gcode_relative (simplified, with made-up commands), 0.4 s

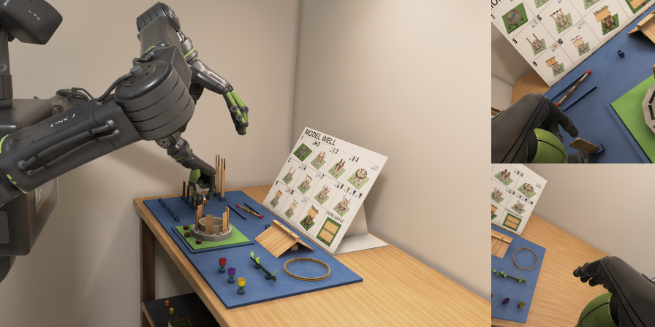R 426 9 393, 0 0 -100, 100 0 0, 96, tips 15 -12 123, 21 106 124, 4 106 125, -13 107 122, -28 104 102. L 450 494 78, 0 0 -100, -96 -28 0, 10, tips 15 -29 125, 15 -65 126, 6 -43 74, -10 -40 66, -22 -39 60. Base. Camera 329 -1023 601, 16 95 -26, 99 -15 4

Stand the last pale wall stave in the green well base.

T2 G91 G1 X0.0 Y0.0 Z0.0 A0.0 B0.0 C0.0 S0.5
T2 M100 (thumb) 0.0 -8.3 0.1
T2 M100 (index) 0.9 7.0 0.0
